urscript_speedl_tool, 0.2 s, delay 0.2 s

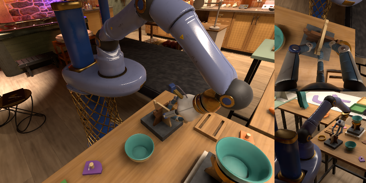R 108 400 402, -44 73 52, 84 14 52, 25, tips 0 -21 146, 17 10 146, -17 11 146. Base. Camera 488, -3 59 81, 100 5 0

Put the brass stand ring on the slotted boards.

speedl(in_tool([-0.004, -0.003, -0.031, 0.00, 0.00, 0.00]), a=5)
rq_move(192)
set_thumb([0.000, -0.013, 0.000])
set_index([0.012, 0.007, 0.000])
set_middle([-0.011, 0.006, 0.000])
set_base([0.000, 0.000, 0.00])
